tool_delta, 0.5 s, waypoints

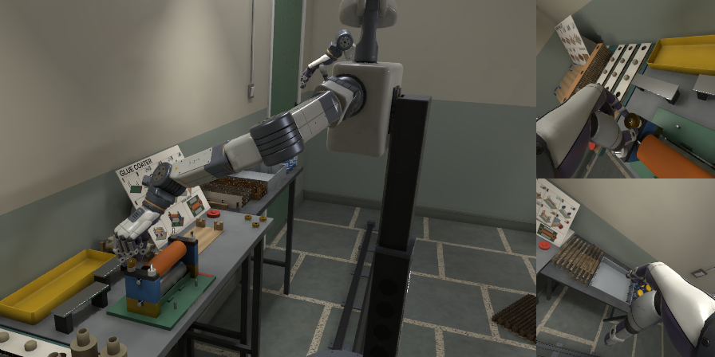R 209 185 1911, 0 100 0, -91 0 40, 96, tips 15 -12 123, 21 106 124, 4 106 125, -13 107 122, -28 104 102. L -322 538 991, 1 100 -1, 79 0 62, 11, tips 18 -30 124, 15 -67 126, 6 -45 62, -11 -43 56, -22 -41 51. Base. Camera 701, 1 30 95, 100 -4 0

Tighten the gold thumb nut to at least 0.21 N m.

R499500500 L499499500500500519489t496490497i503514496m500500500r500500500l500500500 B500500500
